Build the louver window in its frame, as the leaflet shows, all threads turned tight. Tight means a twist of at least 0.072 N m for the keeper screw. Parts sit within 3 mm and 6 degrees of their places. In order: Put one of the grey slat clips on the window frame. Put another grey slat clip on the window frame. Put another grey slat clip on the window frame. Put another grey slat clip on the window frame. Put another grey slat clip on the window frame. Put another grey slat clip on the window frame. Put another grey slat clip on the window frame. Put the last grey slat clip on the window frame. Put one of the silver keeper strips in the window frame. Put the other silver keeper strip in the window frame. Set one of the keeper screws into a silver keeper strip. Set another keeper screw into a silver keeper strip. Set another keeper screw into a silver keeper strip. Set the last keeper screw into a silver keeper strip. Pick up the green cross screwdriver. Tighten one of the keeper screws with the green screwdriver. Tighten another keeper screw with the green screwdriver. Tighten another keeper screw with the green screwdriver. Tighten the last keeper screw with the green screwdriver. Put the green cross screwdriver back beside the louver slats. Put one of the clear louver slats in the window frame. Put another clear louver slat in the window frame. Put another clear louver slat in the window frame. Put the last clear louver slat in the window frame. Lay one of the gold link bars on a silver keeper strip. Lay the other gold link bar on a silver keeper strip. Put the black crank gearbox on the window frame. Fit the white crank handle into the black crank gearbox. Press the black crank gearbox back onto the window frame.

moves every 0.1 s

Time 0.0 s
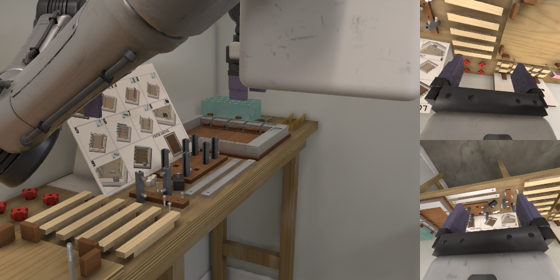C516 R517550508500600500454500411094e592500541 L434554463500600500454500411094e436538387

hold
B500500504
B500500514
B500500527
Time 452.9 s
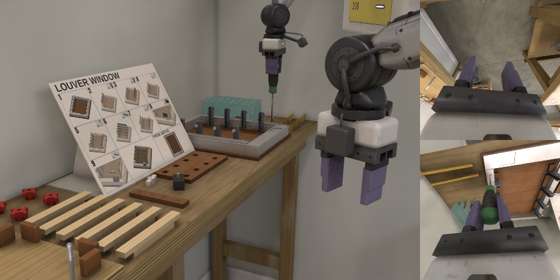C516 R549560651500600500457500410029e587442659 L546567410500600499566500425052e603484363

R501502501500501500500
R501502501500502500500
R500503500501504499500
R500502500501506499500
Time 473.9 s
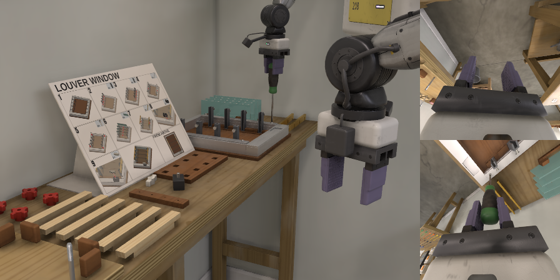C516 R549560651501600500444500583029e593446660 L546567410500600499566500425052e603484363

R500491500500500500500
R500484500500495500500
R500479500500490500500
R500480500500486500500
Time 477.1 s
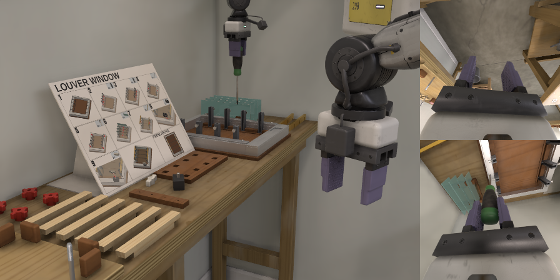C516 R519547666500600500452500412029e588456664 L546567410500600499566500425052e603484363

hold
hold
hold
R494500502500492499500
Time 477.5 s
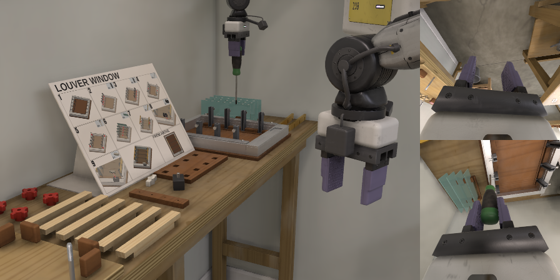C516 R519547666499600501455500411029e587456664 L546567410500600499566500425052e603484363

R489500507499484499500
R487500508499481500500
R489499507500481501500
R488500504501481500500
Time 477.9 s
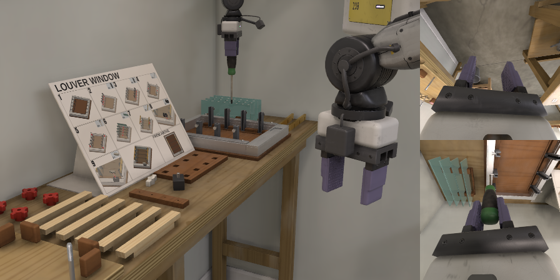C516 R514547669500600500479500402029e585460665 L546567410500600499566500425052e603484363

R489500504501481500500
R488500506500481500500
R489499507500481500500
R488499506500481500500
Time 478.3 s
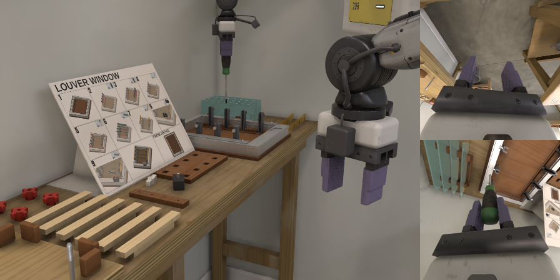C516 R509547671500600500507500400029e582464666 L546567410500600499566500425052e603484363

R488499506500481500500
R488500506500481500500
R489500506500481500500
R490499507500481501500
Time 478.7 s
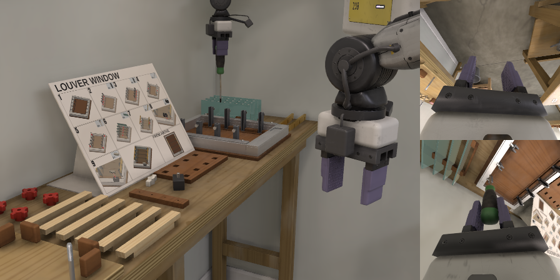C516 R504547674500600500535500406029e579469666 L546567410500600499566500425052e603484363

R489499507500481500500
R489500506500481500500
R488500505500481500500
R489500504501482500500
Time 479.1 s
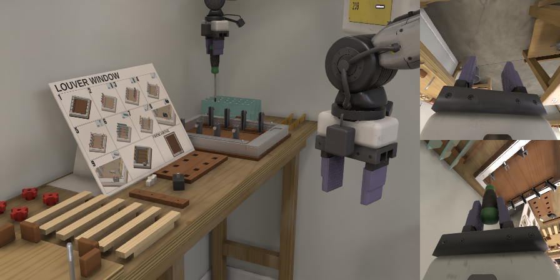C516 R499547677500600500560500420029e576473667 L546567410500600499566500425052e603484363

R490500505500482500500
R490500505500483500500
R490500505500485500500
R492500505500486501500
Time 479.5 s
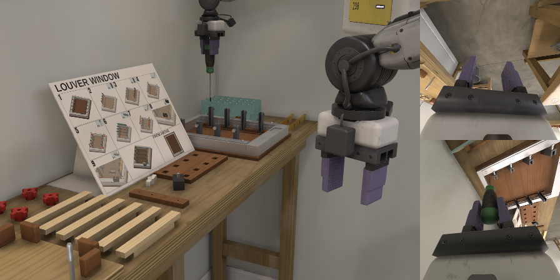C516 R496547678500600500577500436029e573478667 L546567410500600499566500425052e603484363

R492500504500487500500
R493503504500489500500
R493509503500491500500
R497514502
